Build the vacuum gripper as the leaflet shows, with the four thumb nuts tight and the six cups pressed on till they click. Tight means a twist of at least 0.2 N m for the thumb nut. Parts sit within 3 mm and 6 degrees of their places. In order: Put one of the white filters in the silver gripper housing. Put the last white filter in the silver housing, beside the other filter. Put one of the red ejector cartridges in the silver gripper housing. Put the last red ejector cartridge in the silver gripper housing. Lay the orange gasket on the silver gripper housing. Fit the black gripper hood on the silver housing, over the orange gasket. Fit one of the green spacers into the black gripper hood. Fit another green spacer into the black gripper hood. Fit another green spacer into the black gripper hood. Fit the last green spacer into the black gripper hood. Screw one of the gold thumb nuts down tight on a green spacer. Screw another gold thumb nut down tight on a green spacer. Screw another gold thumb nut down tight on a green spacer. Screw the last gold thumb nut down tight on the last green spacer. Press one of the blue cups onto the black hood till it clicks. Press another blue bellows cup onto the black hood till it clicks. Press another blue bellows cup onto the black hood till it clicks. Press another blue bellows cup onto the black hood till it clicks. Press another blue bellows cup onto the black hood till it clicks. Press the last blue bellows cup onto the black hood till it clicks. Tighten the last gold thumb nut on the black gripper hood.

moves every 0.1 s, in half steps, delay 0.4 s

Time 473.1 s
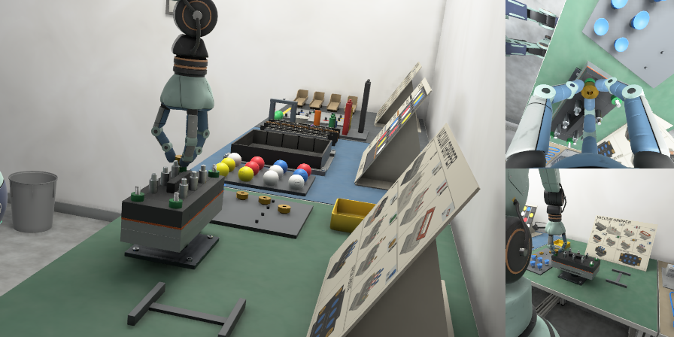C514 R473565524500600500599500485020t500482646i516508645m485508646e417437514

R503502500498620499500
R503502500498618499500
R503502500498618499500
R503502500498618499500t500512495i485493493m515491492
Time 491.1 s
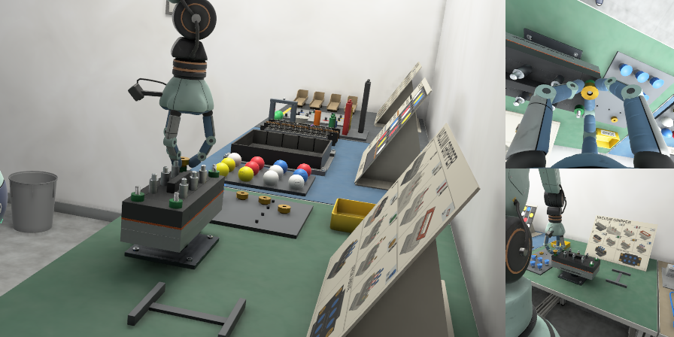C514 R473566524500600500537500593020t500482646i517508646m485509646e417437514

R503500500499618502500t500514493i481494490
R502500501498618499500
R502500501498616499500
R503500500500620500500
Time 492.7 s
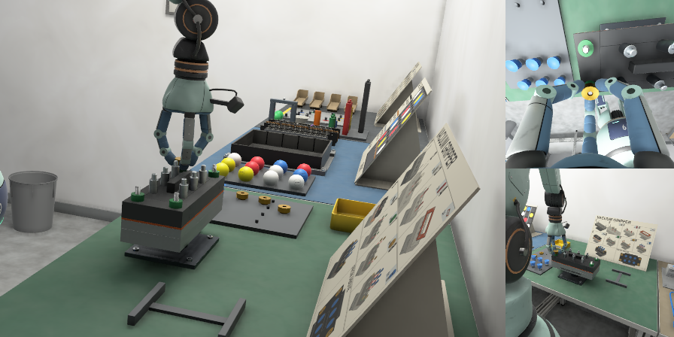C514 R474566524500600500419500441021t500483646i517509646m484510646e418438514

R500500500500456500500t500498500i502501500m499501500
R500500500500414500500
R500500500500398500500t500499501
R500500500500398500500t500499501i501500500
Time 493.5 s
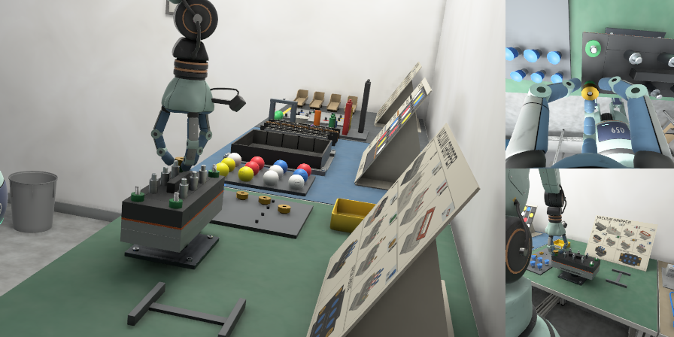C514 R474566524500600500446500416032t500476646i520512646m479512646e418438514

R500500500502398501500t500505500
R500500500502406501500t500505500m504498500
R500500500501442498500t500505500i496498500m504498500
R500500500500480500500t500501500i496498500m505498500
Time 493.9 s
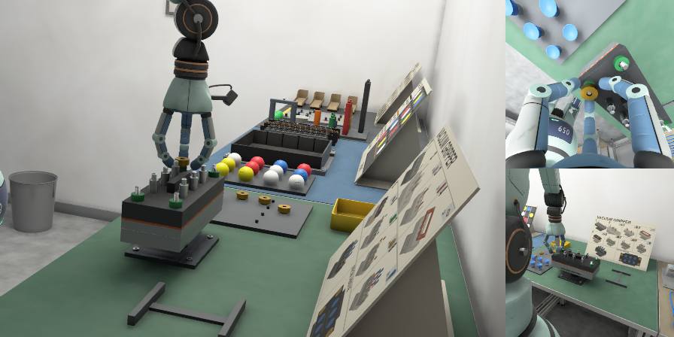C514 R474566524500600499519499402033t500475646i521512646m479512646e418438515

Rt500499500i496498500m501500500
R500500500500500500500t500506498i494497497m507496497
R500500500500502500500t500516493i484491490m518490490
R500500500500514500500t500523487i475486482m527485481
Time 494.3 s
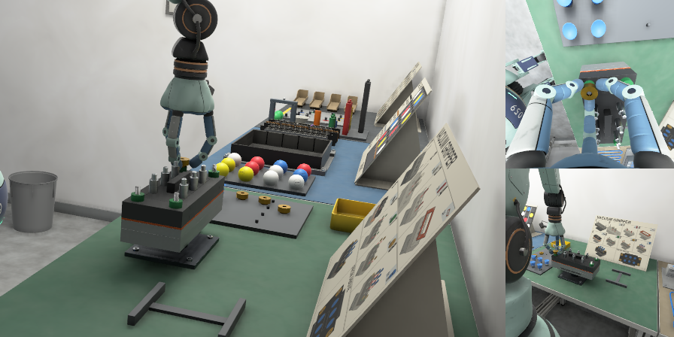C514 R474566524500600500568500427023t500481647i517509647m482510647e418438515

R500500500500528500500t500518491i480488487m523487486
R501500498500536500500t500516492i481490489m521487487
R501498498500536500500i480492488m519486487
R500498500500536500500t500517491i478492487m520484486
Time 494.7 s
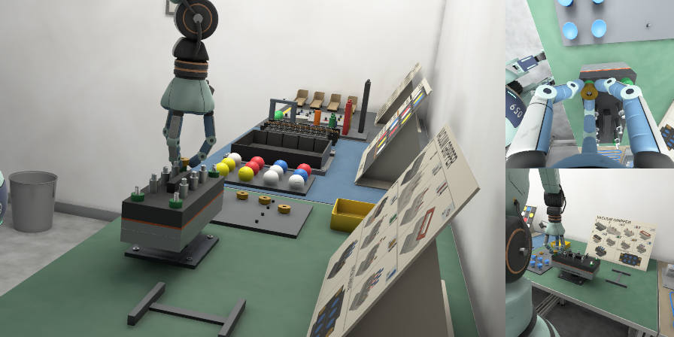C514 R474566524500600500567500426020t500482647i515508646m483509647e418438515

R500500500500536500500t500519490i475491485m522482484
R500498500500536500500t500521488i472490482m524481481
R500498500498536499500t500522487i471490481m525480480
R500498500498536499500i470490481
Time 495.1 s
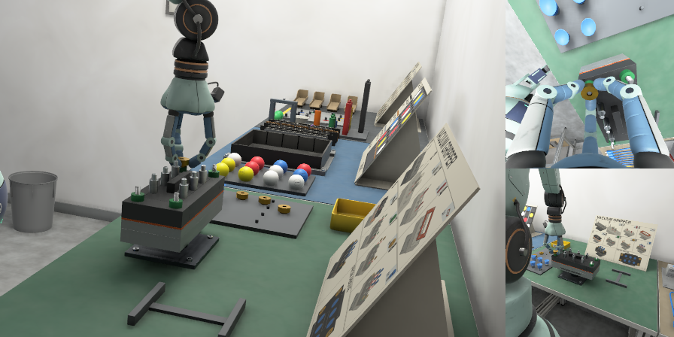C514 R474566524499600500545500411019t500483646i516506646m485511646e418438515

R500498500500534500500m524479481
R501498498500536500500
R500498500500536500500i469492481m524477481
R500498500500536500500
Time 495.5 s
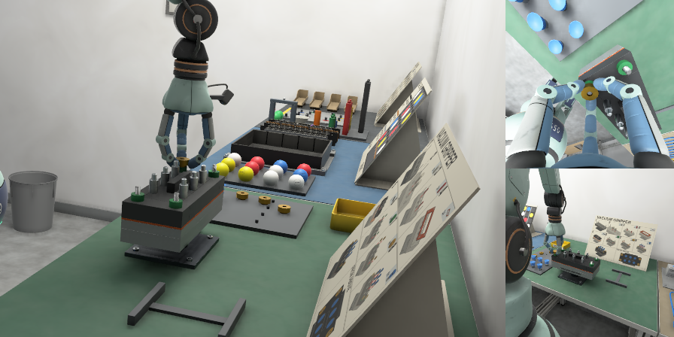C514 R474566524500600500520500402019t500483646i516506646m486511646e418438515

R500498500500534500500
R500498500500526500500t500521488i468493480m523476480
R500498500500518500500
R500498500500514500500i467495480m522474480
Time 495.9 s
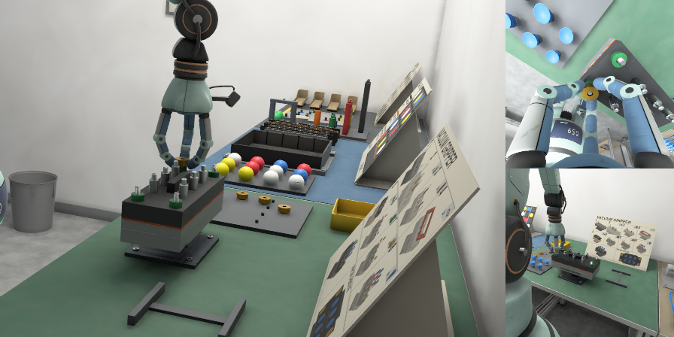C514 R474566524500600500497500400019t500484646i517505646m486512646e418438514

R500498500500514500500
R500498500500514500500i467496481m521473480
R500498500500514500500
R500498500500514500500
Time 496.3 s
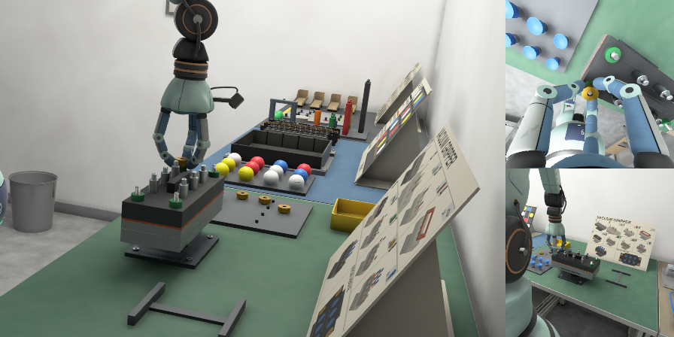C514 R474566524500600500477500403019t500484646i517505646m486513646e418438514

R500498500500514500500t501521488i466497480m521471479
R500498500500514500500
R500498500500514500500t501521488i466498480m520471479
R500498500500514500500
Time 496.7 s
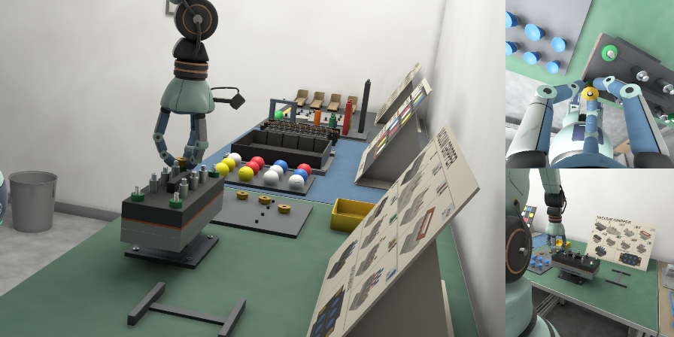C514 R474566524500600500468500405019t500484646i517505646m486513646e418438514

R500498500500514500500
R500498500500514500500t501522488i471492481m520470479
R500500500500500500500t501522488i474488483m519470479
hold
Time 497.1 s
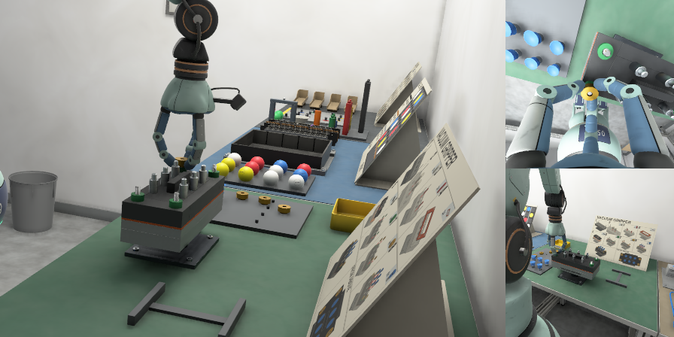C514 R474566524500600500460500408019t500483646i516507646m486512646e418438514

Rt501522488i476487483
hold
Rt501523488i477486484
hold
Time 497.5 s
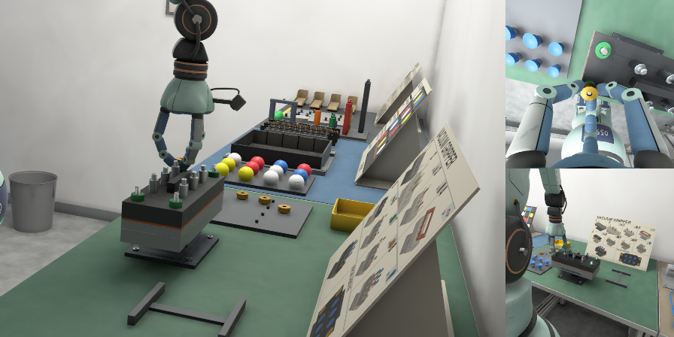C514 R474566524500600500458500409019t500483646i510513645m486511646e418438514

R500500503500508500500
R500498503498520499500t501523487i478486484
R500498503498526499500
R502498504500526500500
R503498503500520500500
R503498503500512500500t501524487i476486484m518471480
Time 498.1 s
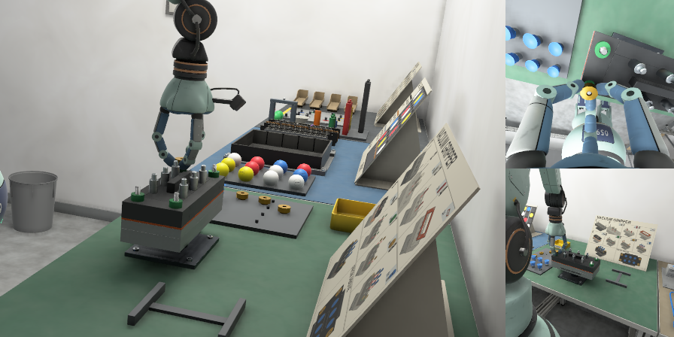C514 R473566524500600500455500411019t500482646i511512645m486511646e418438514

hold
Rt501524487i476487485m517470481
R500500500500500500500
hold
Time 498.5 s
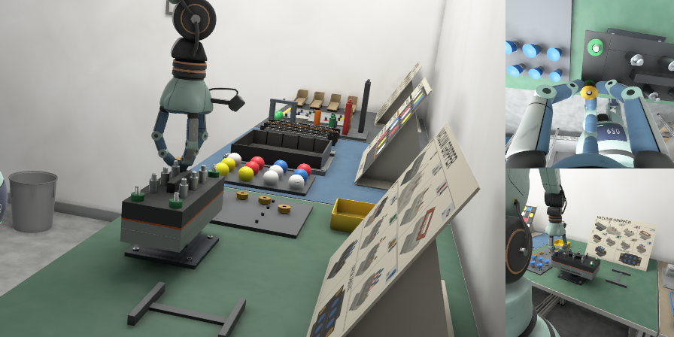C514 R473566524500600500442500418019t500482646i513511645m487511646e417438514

R502500501
Rt501525486i476486484m516471481
hold
R500500500500500500500
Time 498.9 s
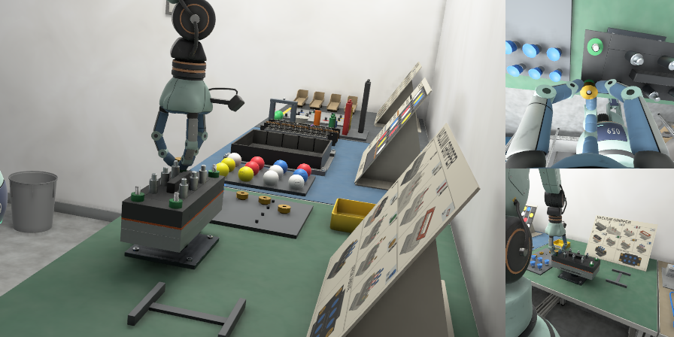C514 R473566524500600501443501418019t500481647i514510646m488510645e417437514

hold
Rt501525486i477485484m515472482
hold
Rt501517492i484490491m511481489
Rt500504498i496498498m503495498
Rt500499500i501501500m499501500
Rt500497500i503502500m497501500
Rm497501500
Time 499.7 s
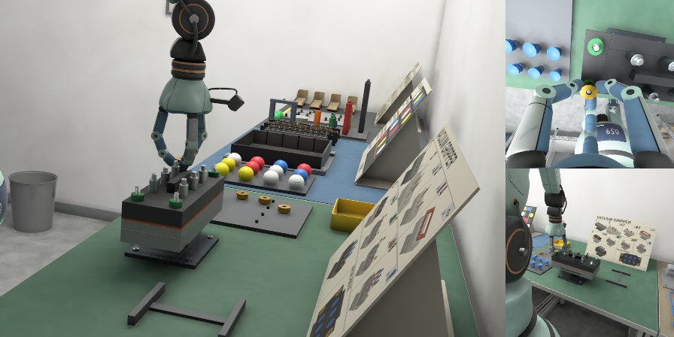C514 R473566524500600501444501417019t500481647i514510646m487510645e417437514

hold
Rm498500500
hold
Rt500497500i504502501m495501501
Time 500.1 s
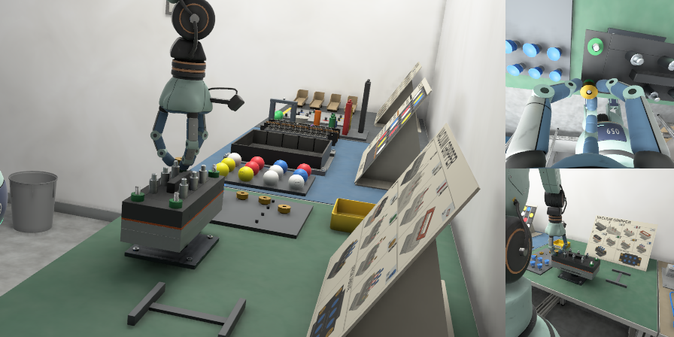C514 R473566524500600501443501418024t500478647i516511646m486513646e417437514

Ri505501501m494501501
hold
Rm497500500
R502496501500502500500
R503484503499506502500
R506472505499500502500t500498500i502501500m499500500
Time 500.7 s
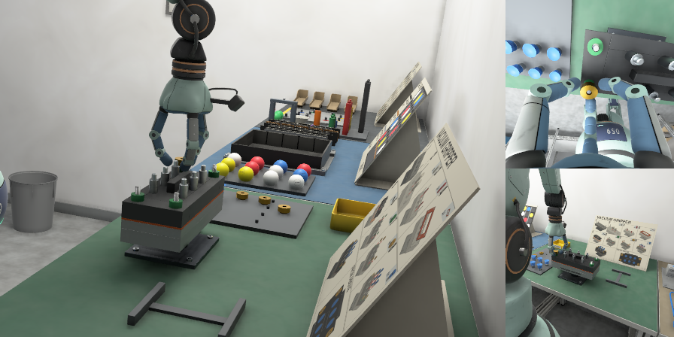C514 R473566524500600501443501418033t500475647i520513647m480513647e417437514

R512460508500488500500
R522460514500470500500t500499500m499500500
R543476527500442500500
R559498536500420500500
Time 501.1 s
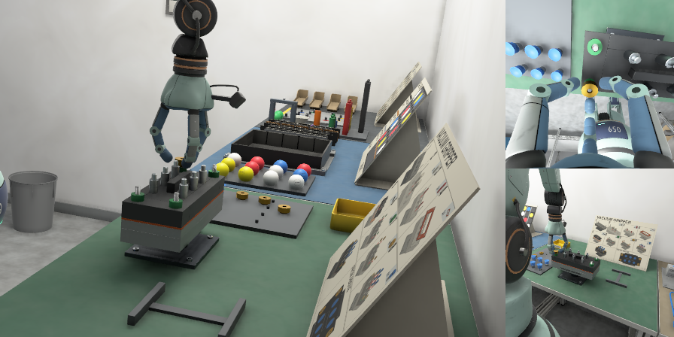C514 R474563524500600500441500419035t500474647i522513647m478513646e417437514

R568510541500410500500
R567518542500406500500
R565524541503406500500
R567528542503408500500
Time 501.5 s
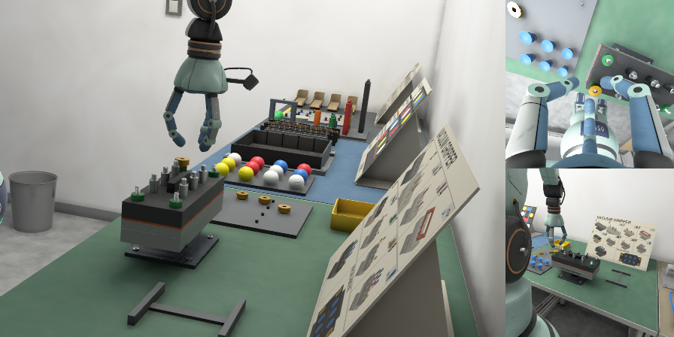C514 R480557529500600500470500405038t500473647i523514647m477513647e416436515

R565530541501410498500
R565534541501408498500
R565536541501410498500
R564540540501410498500
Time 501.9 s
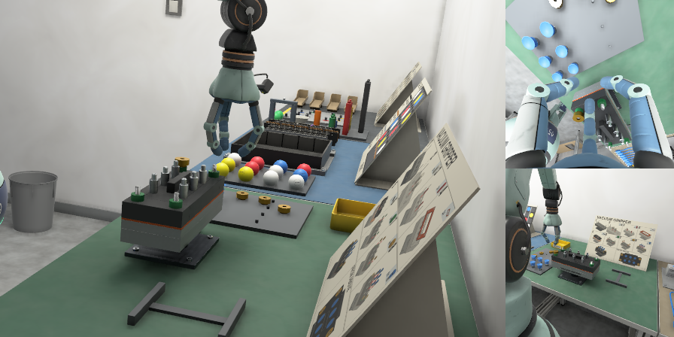C514 R495561538499600500540500408038t500473647i524514647m477513647e427445520

R561544540501412498500
R559546539501416498500
R552544532501430498500
R540542524501444498500
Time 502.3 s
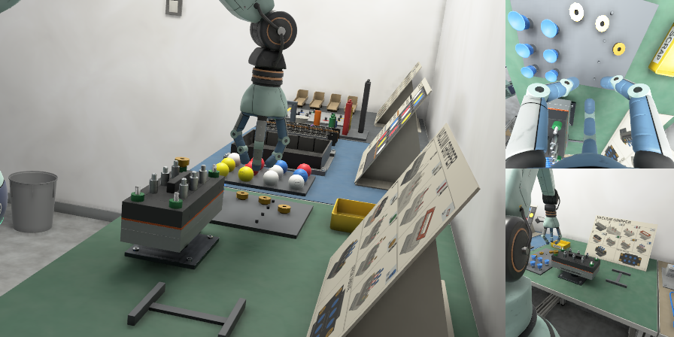C514 R510569547499600499589500454038t500473647i524514647m477513647e439457526

R525540517501462498500
R515538510501478498500
R507530504501490498500
R502522501
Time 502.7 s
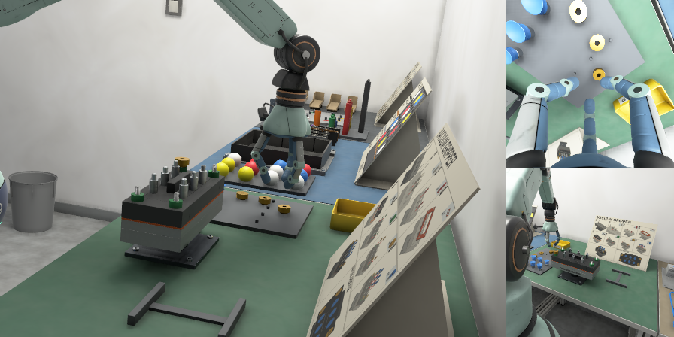C514 R522579555499600499599501511038t500473647i524514647m477513647e449472531

R500514500
hold
R500502500
hold
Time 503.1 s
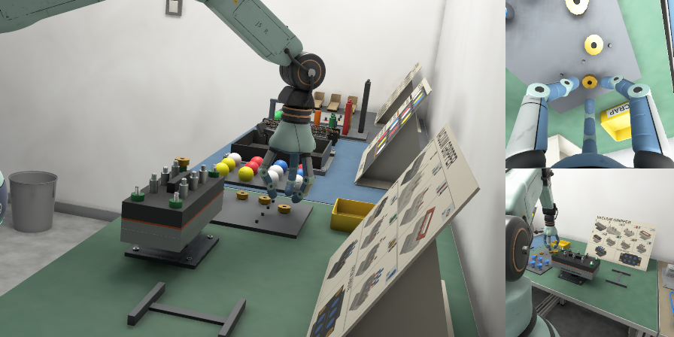C514 R525585557500600500596500526038t500473647i524514647m477513647e453480533

hold
R498508499
R498518496t500505500i495497500m504498500
R500520497
R500520500t500505500i495497500m504498500
R500516500t500505500i495497500m504498500
